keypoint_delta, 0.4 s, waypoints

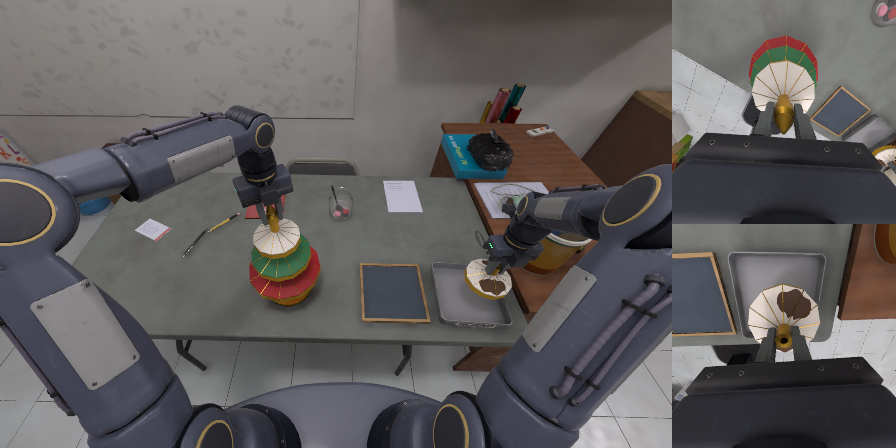R 425 627 393, 0 100 0, 100 0 3, 21. L -151 471 440, 0 100 0, 89 0 47, 27. Base. Camera 802, 0 75 66, 100 0 0

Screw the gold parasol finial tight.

R500500500521500501479500500 L500500500517499510482499491 B500500500
